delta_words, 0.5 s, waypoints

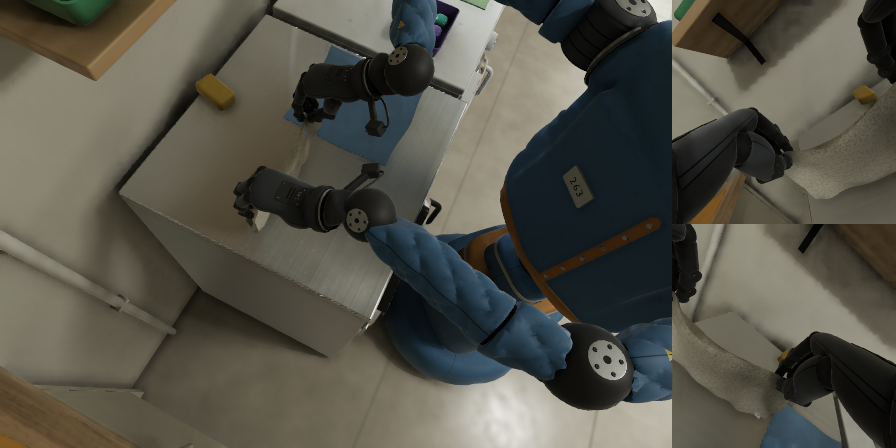R 10 611 476, -19 98 8, -91 -21 37, 0, tips 18 45 121, 25 62 126, 6 50 122, -13 50 121. L -68 611 297, -38 91 15, 85 41 -33, 0, tips 18 -44 121, 25 -60 125, 6 -58 125, -13 -52 121. Camera 1618, 9 92 39, 100 -9 0

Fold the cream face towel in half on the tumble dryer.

R right 20 down 27 near 13 tipnear 1 cw 1t503524487i498475490m500497498r500500500 L right 19 down 29 near 13 tipright 1t504475487i498521491m500510496r500500500
